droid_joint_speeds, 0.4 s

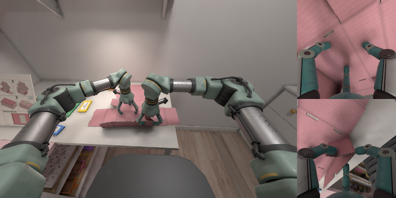R joints 90 14 -90 104 -122 104 53, 436 17 63, 0 7 -100, -100 -7 0, 51, tips 0 -34 133, 27 16 133, -30 16 134. L joints 82 29 -85 83 -132 110 23, 560 157 17, 0 0 -100, 100 7 -1, 90, tips 0 53 147, 45 -27 146, -47 -27 147. Torso joints 256. Base. Camera 107 5 519, 75 3 -66, 5 -100 0

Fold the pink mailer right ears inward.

[0.18, 0.35, 0.10, 0.06, 0.20, 0.11, -0.15, 0.65, 0.000, 0.006, -0.001, 0.000, 0.000, 0.000, 0.005, -0.003, -0.001, 0.00, 0.00, 0.00, 0.00, 0.00, 0.00, 0.00, 0.37, 0.000, -0.001, -0.003, 0.002, 0.004, 0.002, 0.005, 0.001, 0.002, 0.000, 0.000, 0.000, 0.000]
